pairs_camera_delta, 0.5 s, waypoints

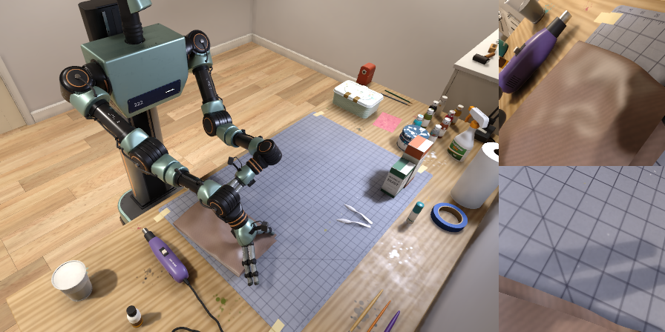R 50 287 1001, 52 80 30, -32 51 -80, 126, tips 0 -102 125, 12 102 128, -12 101 129. L -102 112 1109, -73 68 -4, -14 -10 98, 126, tips 0 75 145, 12 -73 146, -12 -73 147. Camera 916, 4 -72 -70

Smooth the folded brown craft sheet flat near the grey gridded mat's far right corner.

R: position x=-1 y=+3 z=+4 rotation rx=-1.0 ry=-0.4 rz=+0.4 thumb thumb_x=+0 thumb_y=+0 thumb_z=+0 index index_x=+0 index_y=-1 index_z=+0 middle middle_x=+0 middle_y=+1 middle_z=-1 | L: position x=-10 y=-5 z=+4 rotation rx=-0.2 ry=-0.1 rz=+0.1 thumb thumb_x=+0 thumb_y=+2 thumb_z=-1 index index_x=+0 index_y=+0 index_z=+0 middle middle_x=+0 middle_y=+0 middle_z=+0
